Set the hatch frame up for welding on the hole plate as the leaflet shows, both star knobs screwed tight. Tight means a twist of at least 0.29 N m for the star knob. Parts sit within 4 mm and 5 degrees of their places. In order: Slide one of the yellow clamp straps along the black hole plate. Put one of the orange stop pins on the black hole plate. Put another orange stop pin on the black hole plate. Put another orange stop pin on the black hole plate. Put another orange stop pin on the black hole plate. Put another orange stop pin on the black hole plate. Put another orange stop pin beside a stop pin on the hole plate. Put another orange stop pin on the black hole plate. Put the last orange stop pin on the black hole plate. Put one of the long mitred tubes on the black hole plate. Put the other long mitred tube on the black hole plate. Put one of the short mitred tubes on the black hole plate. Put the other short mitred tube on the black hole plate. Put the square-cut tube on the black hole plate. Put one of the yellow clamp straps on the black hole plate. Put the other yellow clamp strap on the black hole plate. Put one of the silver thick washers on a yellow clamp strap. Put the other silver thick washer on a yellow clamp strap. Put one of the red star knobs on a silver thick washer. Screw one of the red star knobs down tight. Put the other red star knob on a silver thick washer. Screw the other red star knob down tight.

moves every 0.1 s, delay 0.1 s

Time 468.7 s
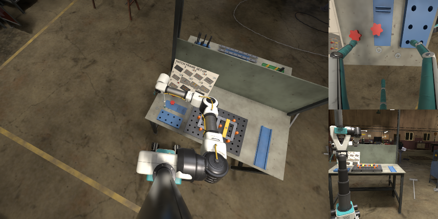C569 R496776385500600500420500440171t500408700i580546701m421546701e567691327

R500505502t500505498i497498497m503498497
R500505501t500510499i493495499m507496499
R500505501500501500500t500511500i491495500m509495500
R500505502t500511500i490495500m510494500
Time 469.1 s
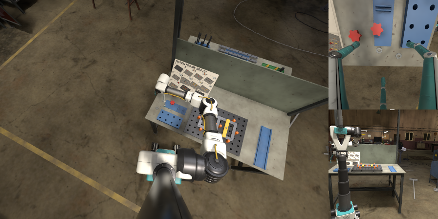C569 R496778386500600499420500440152t500417700i571541700m429541700e567692327

R499506503500501499500t500511500i490495500m509494500
R498507503t500511500i490494500m509495500
R498507502501501500500t500511500i490494500m510494500
R498507502501501500500t500511500i490494500m510495500
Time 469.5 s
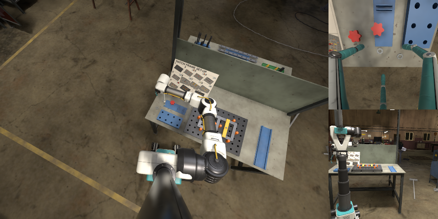C569 R496780387501600499419500441125t500431700i559535700m440535700e565692327

R499509502t500511500i490494500m510494500
R499513504500501500500t500511500i490494500m510494500
R499518505t500511500i490494500m510494500
R499522506t500512500i490494499m510494500
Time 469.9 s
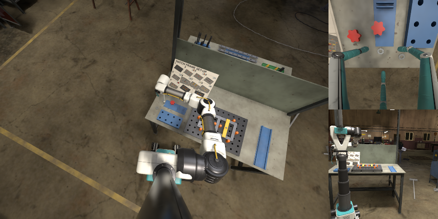C569 R496783388501600500419500442096t500446700i547527700m453527700e563694327

R499522506t500512491i490494489m510494491
R499520505t500512480i490494479m510494481
R499516504t500512470i490494471m510494471
R499513502t500510478i492495479m509495477
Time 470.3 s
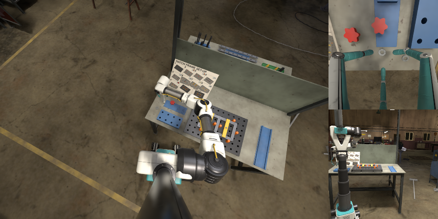C569 R496790391501600499418500442062t500462690i532518689m467519691e559697326

R498508501t500507498i493496497m508496497
Rt500500497i500500497m500500496
Rt500501498i499499498m501499498
Rt500510490i489494490m512493489
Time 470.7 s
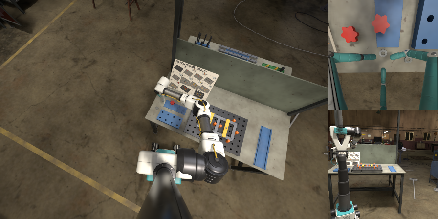C569 R496794391501600499418500442041t500472674i523513672m477513674e557698326

Rt500500498i501501499m499501498
Rt500498500i502502501m497502500
Rm493504502
hold
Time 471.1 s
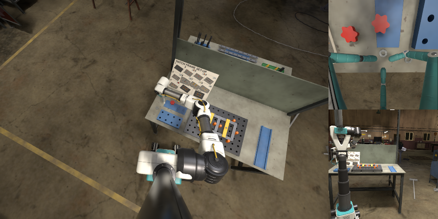C569 R496794391501600500418500442040t500473667i523513667m477513667e557698326

R499499499i501500500
hold
R499500499
R499505498
R498510498
R498518498
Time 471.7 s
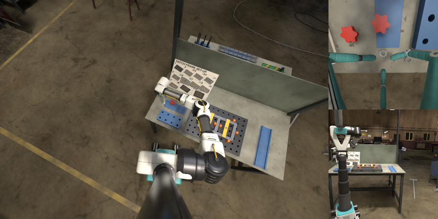C569 R496795391501600500418500442042t500473668i524514668m476514667e557698326

R499522499
R499524499
R500523500
R500520500
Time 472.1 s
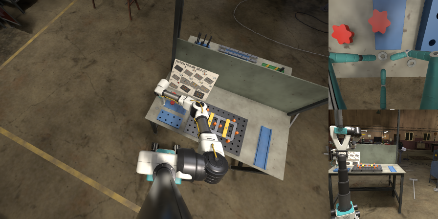C569 R496802391501600499418500442042t500473668i524514668m476514667e554701324

R500517499
R499513499
R499510499
hold
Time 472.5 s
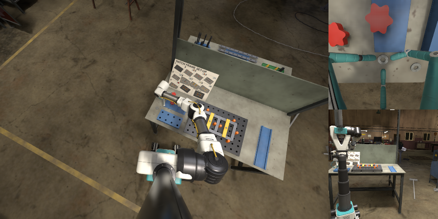C569 R496808391501600499418500442042t500473668i524514668m476514667e550703323

hold
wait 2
R500499499
R500501499
R500502499
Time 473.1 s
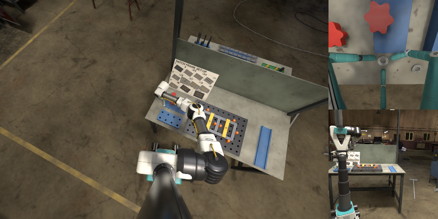C569 R496810391501600500418500442042t500472668i524514668m476514667e549704323

R500502499
hold
R499501499
hold
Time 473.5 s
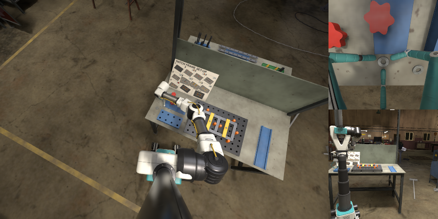C569 R496810391501600500418500442042t500473668i524514668m476514667e549704322

R499501499
hold
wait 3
Rt500503501i497498500m503498501
Rt500504500i495497499m504498500
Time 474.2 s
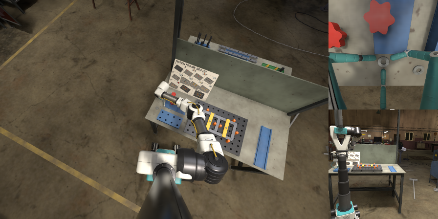C569 R496811392501600500418501442042t500473667i524514668m476514667e548705323

Rt500505500i495498500m504498500
Rt500505500i495498500m505497500
R499500498i496498500
Rt500504501i496497500m504497500
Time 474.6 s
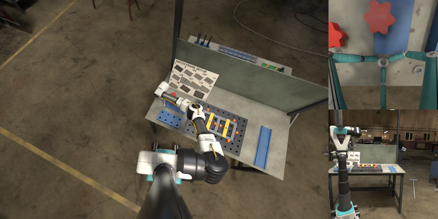C569 R496811392501600500418500442028t500480667i517510668m482510668e548705322

Rt500501500i499499499m501499499
Rt500502499i496498498m504498498
Rt500503498i495498497m505498497
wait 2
R500498499i496498499
R500496499
R500493500
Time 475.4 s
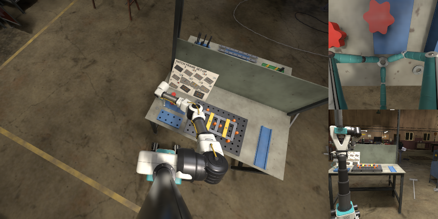C569 R496811392501600500418500442025t500482666i516509667m483510667e548705323

R499489500
R499487500i496498498m504498498
R499486499
R499487499
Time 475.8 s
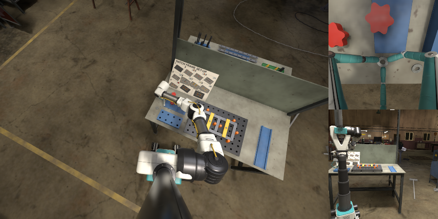C569 R496808392501600500418500442025t500482666i516509667m483509667e550704323

R500488500
Rt500502499
hold
hold
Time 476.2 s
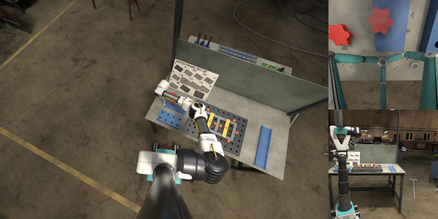C569 R496805392501600500418500442025t500482666i516509667m483509667e552703323

hold
R502493497
R505486494
R510478492
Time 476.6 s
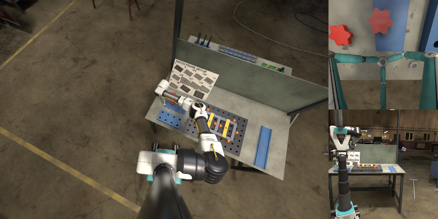C569 R497804391501600500418500442025t500482666i516509667m483509667e553702323

R514474490
R519471487
R525472483
R535475478
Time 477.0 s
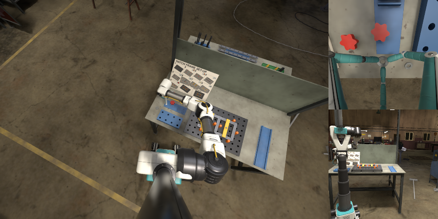C569 R502796388501600500418501442025t500482666i516509667m483509667e563701323

R543479474e556491488
R549481472
R550482472
R551482472
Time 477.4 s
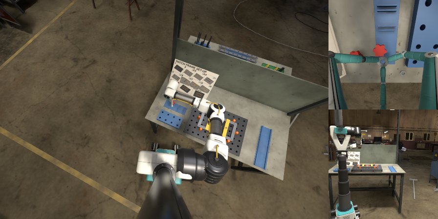C569 R515789381501600500418501442025t500482666i516509667m483509667e580698320

R551483472
R551484471499500499500m503498499
R550485471
R549489469
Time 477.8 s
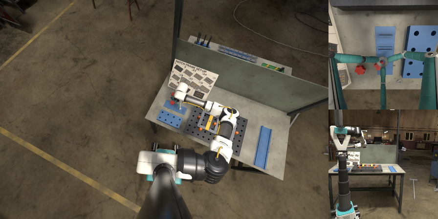C569 R534784370501600500418501442025t500482666i516509667m483509667e602694309

R549492468
R549495466
R549496466
R549496465
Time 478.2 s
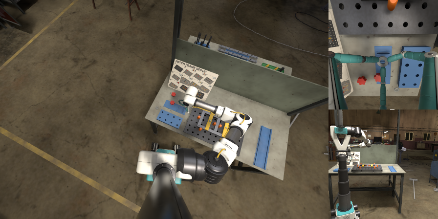C569 R548782362501600500418501442025t500482666i516509667m483509667e612692301

R549496466e538481460
R549496467
R550496468
R549496469
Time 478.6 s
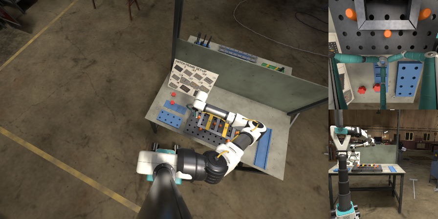C569 R566781350501600500418501442025t500482666i516509667m483509667e627685284

R548497470
R545499472
R542501475
R537503478
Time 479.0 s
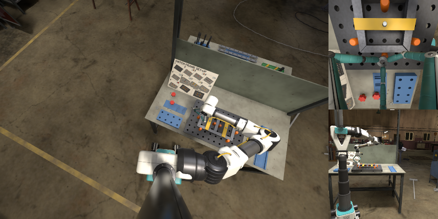C569 R580780342501600500418501442025t500482666i516509667m483509667e633680274

R533505480
R529506482
R526507484
R523507485
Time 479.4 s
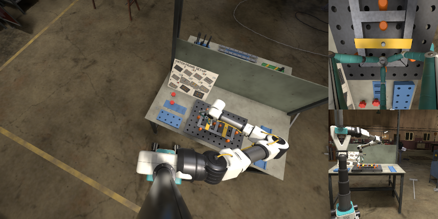C569 R591782336501600500418501442025t500482666i516509667m483509667e637676265

R520505487
R516504490
R512502492
R507501494
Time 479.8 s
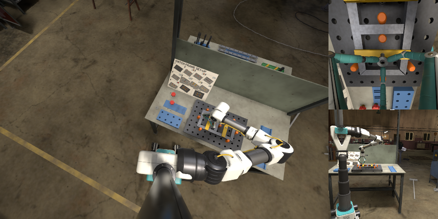C569 R598785332501600500418501442025t500482666i516509667m483509667e639674260

hold
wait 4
R498499499
R498500500
R498501500
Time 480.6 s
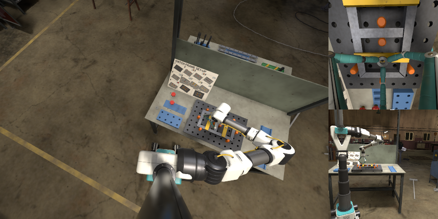C569 R599785331501600500418501442025t500482666i516509667m483509667e639673258

R498502500
Rt500503498i497498499m503497499
R498502500
R498502499
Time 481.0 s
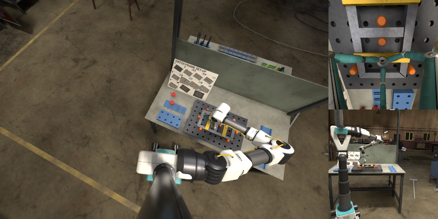C569 R599786331501600499418501442025t500481666i516509667m483509667e639674259

R499503499
R499502499
R499502499
R499503500
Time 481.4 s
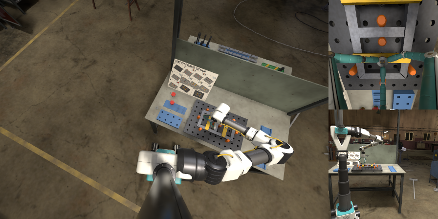C569 R599787331501600500418501442024t500482666i516509667m483509668e639674259

R499503500
R499504500
R499504499
R499504498
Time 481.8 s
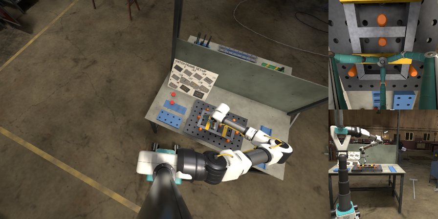C569 R599788331501600500418501442024t500482666i516509667m483509668e639675259

R499503498
R499503499
R499502499
R499502499
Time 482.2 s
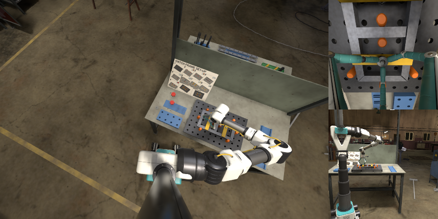C569 R599790331501600500418501442024t500482666i516509667m483509668e638675260

hold
hold
hold
hold
R499499499t500502499m504498497
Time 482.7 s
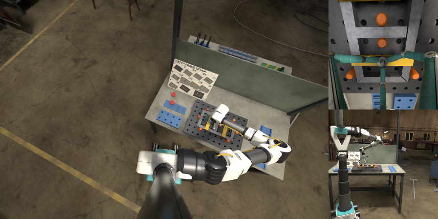C569 R599791331501600500418501442024t500482666i516509667m483509668e638676260

Ri498498499m503498498
Rt500501500i499499500m501499500
R499499499t500499500i500501500m499500501
Ri501501500m498501500
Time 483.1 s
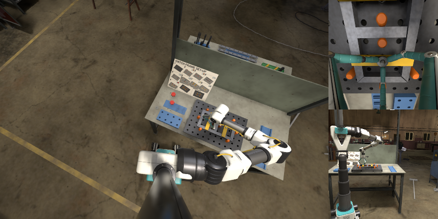C569 R599791331501600500418501442025t500481666i516509667m483509668e638676260

Rt500497500i502502500
Rt500496500i505503500m496503500
Rt500493501i507504500m495504500
hold
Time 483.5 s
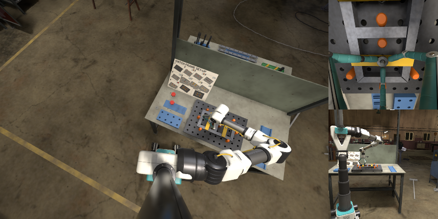C569 R599791331501600500418501442032t500478666i519511667m480511668e638676260

Rt500496501
hold
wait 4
R498491500
R495484501
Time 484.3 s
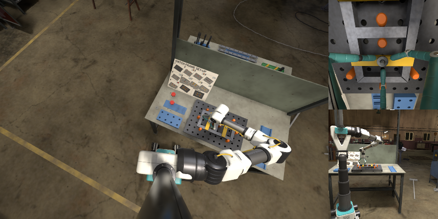C569 R599791331501600499418501442042t500473667i524514667m476513668e638676260

R490478503
R482478505
R468480511e496502516
R454484516
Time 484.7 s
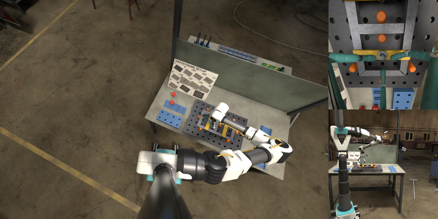C569 R594784333501600500418501442042t500473667i524514667m476513668e638675261

R445489519
R440493519
R438498519
R438502521
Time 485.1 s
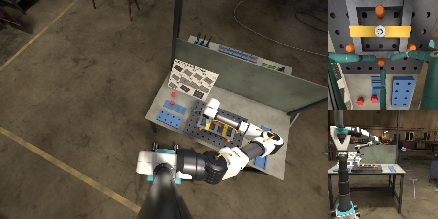C569 R576782339501600499418501442042t500473667i524514667m476513668e633681273

R438505521
R438505520e470521542
R438504518
R437502518
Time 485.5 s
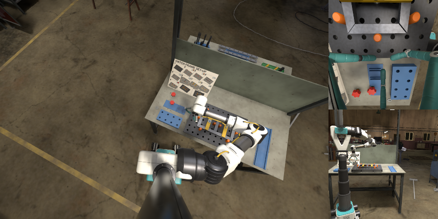C569 R559783346501600499418501442042t500473667i524514667m476513668e626688284

R438502518
R438502520
R439502521
R439502521
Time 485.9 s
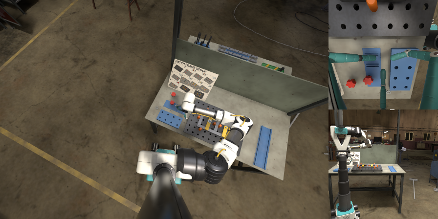C569 R537785353501600499418501442042t500473667i524514667m476513668e610696301

R440501520
R440501519
R441501518
R442503518
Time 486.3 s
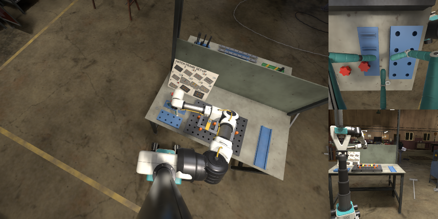C569 R518786360501600499418501442042t500473667i524514667m476513668e594700311

R442507519e449506524
R441512519
R443517517
R446521514
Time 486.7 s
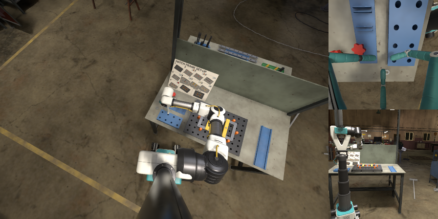C569 R499789366501600499418501442042t500473667i524514667m476513668e576702319

R454521511
R460518509
R466515508
R471512507
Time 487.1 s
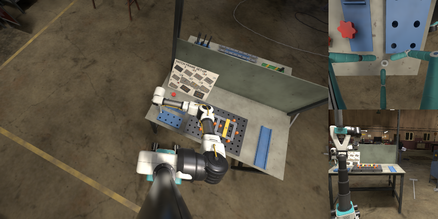C569 R487795369502600499418501442042t500473667i524514667m476513668e565705321

R477510506
R482507505
R488504502
hold
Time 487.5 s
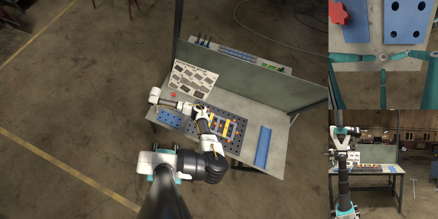C569 R480799372501600499418501442042t500473667i524514667m476513668e554706321

R497500499
hold
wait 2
R499505499
R499511499
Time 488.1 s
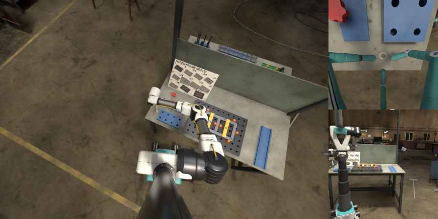C569 R479799372501600500418501442042t500473667i524514667m476513668e554706321

R498517499
R498519499
R499518499
R499516500
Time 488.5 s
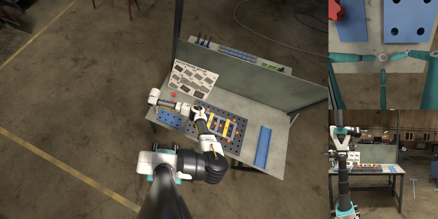C569 R479804372501600499418501442042t500473667i524514667m476513668e552708320

R500513500
R500510500
R500506500
hold
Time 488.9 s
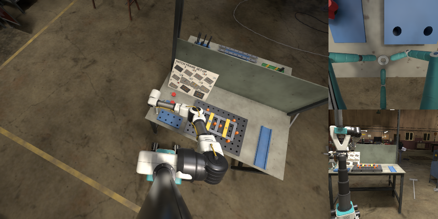C569 R479809372501600499418501442042t500473667i524514667m476513668e550710319

hold
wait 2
R499500499
R499502498
hold
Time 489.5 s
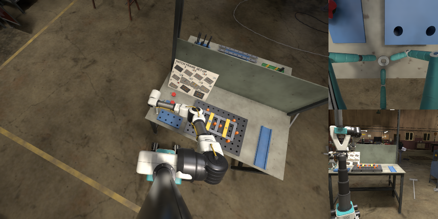C569 R479810372501600500418501442042t500473667i524514667m476513668e550710319

R499502499
hold
R499501499
R499501499
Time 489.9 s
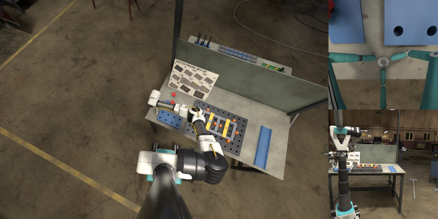C569 R479811372501600500418501442042t500473667i524514667m476513668e549710318

hold
R500501499t500500501
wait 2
Rt500504501i496498500m504498500
hold
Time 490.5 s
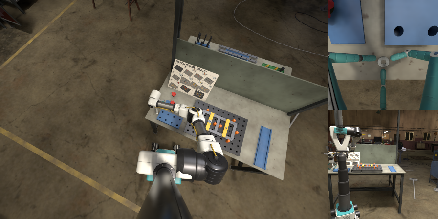C569 R479811372501600500418501442041t500473667i524514667m476513667e549710319

R499500498t500504500i496498500m504498500
Rt500504500i496497500m504498500
Rt500504500i496497500m504498500
Rt500504501i496497500m504498500
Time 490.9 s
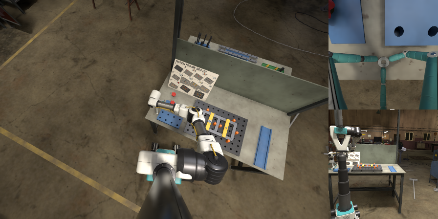C569 R480811372501600500418501442031t500478667i519511667m481511667e549710319

R499500499t500500501i499500499m501499499
Rt500502499i496498498m504498498
Rt500503498i495498497m505497497
Rt500504498i495497498
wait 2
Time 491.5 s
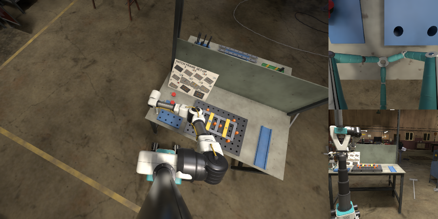C569 R479811372501600500418501442025t500482665i517509667m483510667e549711319

R499499499
R499497499
R499493499
R499490500
R499487500
R499487499
